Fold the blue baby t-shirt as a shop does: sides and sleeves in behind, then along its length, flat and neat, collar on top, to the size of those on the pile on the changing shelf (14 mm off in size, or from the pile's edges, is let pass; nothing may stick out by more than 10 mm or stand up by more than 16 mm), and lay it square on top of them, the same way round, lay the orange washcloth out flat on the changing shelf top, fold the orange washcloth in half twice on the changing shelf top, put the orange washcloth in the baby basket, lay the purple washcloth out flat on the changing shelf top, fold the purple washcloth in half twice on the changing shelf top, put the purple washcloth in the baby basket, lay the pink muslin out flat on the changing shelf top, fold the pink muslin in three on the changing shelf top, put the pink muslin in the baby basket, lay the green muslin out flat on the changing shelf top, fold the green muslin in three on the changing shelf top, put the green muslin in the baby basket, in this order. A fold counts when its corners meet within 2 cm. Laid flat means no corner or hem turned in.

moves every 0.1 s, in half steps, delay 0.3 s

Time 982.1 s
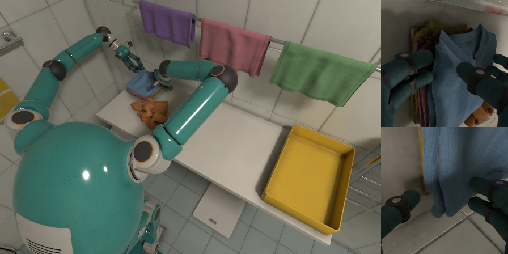C552 R459686467473577557430443544050t500466645i512533646m488533646e524614385 L429682490566570474560429463024t500521645i512481647m488480647e347649444

R491500507
R492500506
R491500505
R491500505
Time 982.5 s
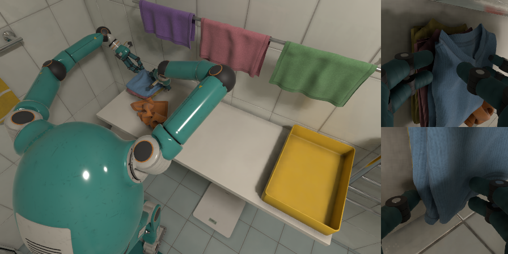C552 R457686468472577558431443544050t500466645i512533646m488533646e523615387 L429682490567570474560429463024t500521645i512481647m488480647e347649444

R492500506
R494500505
R494500502
R494500502
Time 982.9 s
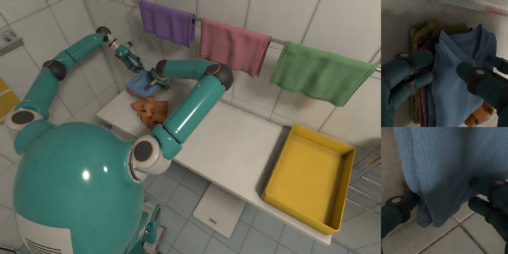C552 R455686470473577558431443544050t500466645i512533646m488533646e522615388 L429682490567570474560429463024t500521645i512481647m488480647e347649444

R494500502
hold
hold
hold
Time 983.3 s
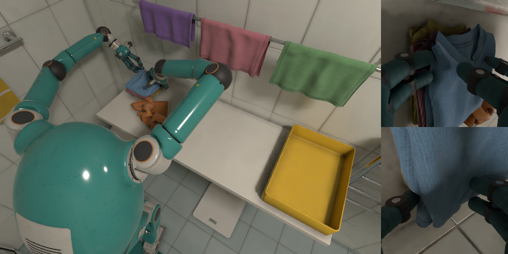C552 R454686470473577558431443544050t500466645i512533646m488533646e521615389 L429682490567570474560429463024t500521645i512481647m488480647e347649444

R509500495 L495498504
R518498491 L489498506
R523498487 L489496506
R520496484t500504500i500497500m500497500 L492496506501500502500t500504500i500495500m500496500
R520492484498500494500t500503500i500498500 L495490507507500509500t500508500i500492500m500492500
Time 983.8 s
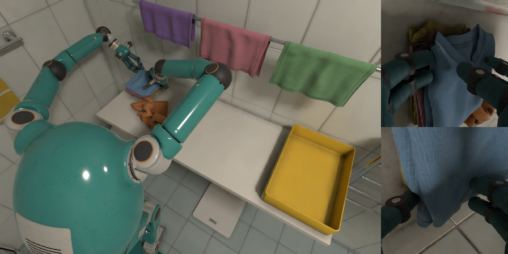C552 R455686470473577558431443544050t500466645i512533646m488533646e522615388 L429682491566570474560429463024t500521645i512481647m488480647e347649444

R519486482496500488500i500497500m500497500e497472487 L497486505515498519500t500503500i500496500m500496500
R515478478493502485500t500504500i500495500m500495500e494468487 L498478504519498523500t500509500i500491500m500491500
R513470474493502485500i500497500m500498500e496470485 L501472504517498525500t500504500i500496500m500496500
R513466472493502485500i500497500m500497500 L505470506517498525500t500511500i500489500m500489500
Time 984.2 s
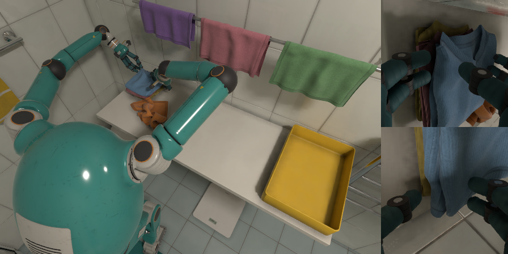C552 R459685467474578557430444544046t500468645i512531647m488531647e525614385 L427681492565573476562432461031t500525646i512477647m488477647e347648445

R509460473494500487500t500505500i500495500m500495500 L508466507517498522500t500513500i500486500m500486500
R505476481495500491500t500503499i500497499m500497499 L504482505
Rt500509498i500494499m500494499 L500492503504500505500t500507500
Rt500501500i500499500m500499500
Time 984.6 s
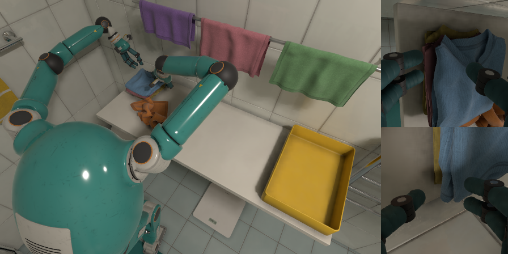C552 R463678460484583554424455547038t500472645i512527646m488527647e524606380 L427675494549586489574452453051t500535646i512467647m488467647e350637444

Rt500505499i500496499m500496499
R503502500501500502500t500499501i500500501m500500501 L502500499t500504500i500496500m500496500
R511510501505500509500t500501501i500498501m500498501 L507502492498500497500t500507500i500493500m500493500
R521518504508498519500i500499500m500499500 L511504488493502495500t500504500i500496500m500496500
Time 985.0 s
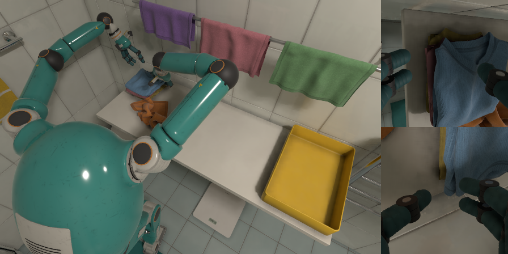C552 R463676459486584552423458548028t500478644i512523646m488523646e523606380 L427673494546589492576456452069t500544646i512457647m488457647e351636444

R524524504510496525500t500506499i500495499m500495499 L514508486492502493500t500510500i500490500m500490500
R521528507508496527500t500504500i500495500m500495500 L516510485492502493500t500504500i500496500m500496500
R516530510508496527500t500504501 L514512486492500493500t500511500i500489500m500489500
R511532514510496525500t500503501i500497501m500497501 L514516486492500493500t500502500i500497500m500497500
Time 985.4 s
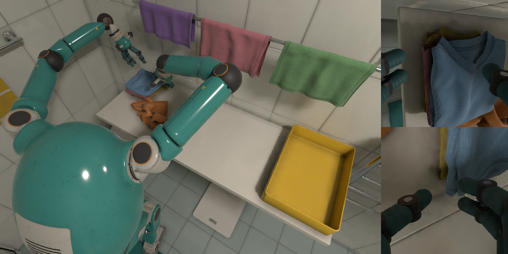C552 R466679459478580556427449545025t500479645i512521646m488521646e530611376 L429674492548587489575453453080t500549646i512452647m488452647e351637444

R509538518511496527500t500504500i500496500m500496500 L519528485t500509499i500490499m500490499
R506544521512496528500t500505500i500495500m500495500e512540503 L520538484499502498500t500502499i500498499m500498499
R499542521512494528500t500504500i500495500m500495500 L520540487t500511500i500490500m500490500
R492532522511494527500t500503499i500498499m500498499 L518534488t500513500i500489500m500490500
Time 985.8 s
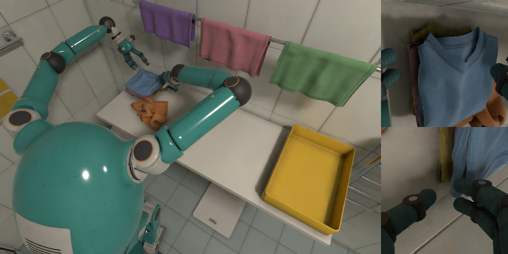C552 R468685462462570560437433539015t500484646i512516647m488516647e535620373 L432677489552584484572447455097t500558646i512443647m488443647e351641445

R489520519507498518500t500507497i500495498m500495498e504534512 L516522488t500510500i500490500m500490500
R487508513t500502500i500499500m500499500e503524510 L514510489t500505500
R486502508t500504498i500496499m500496499e499512508 L512502493t500501500m500498500
R489498506t500507497i500494498m500494498e496504508 L509496495
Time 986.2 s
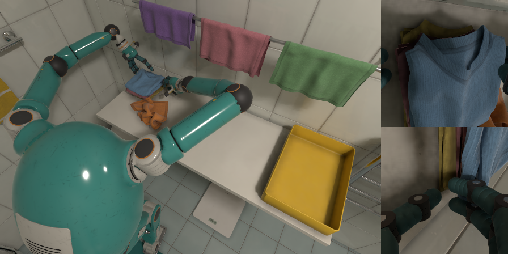C552 R468692466448558563449420532006t500488645i512512646m488511646e536625375 L436684486552584484572447455119t500569646i512433647m488433647e351644445

R492502503t500497501i500501501m500501501e496506508 L506502495
R494500505e500504503 L506502495
R494500505i500503502e498502504 L508500497
R495500504i500502501e500504503 L506500498
